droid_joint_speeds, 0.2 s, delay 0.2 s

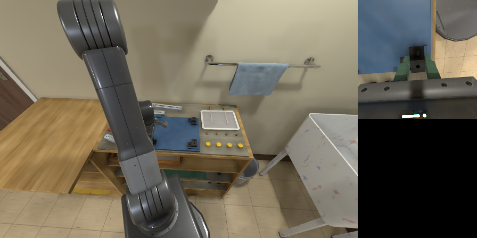R joints 0 36 116 1 28 -65, 395 -61 837, 0 1 -100, -90 43 0, 29. Torso joints 443. Base. Camera -94 -30 1486, 65 -26 -72, -37 -93 0

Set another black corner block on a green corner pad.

[0.00, 0.06, -0.01, 0.00, -0.05, 0.00, 1.00, 0.000, 0.000, 0.000, 0.00]
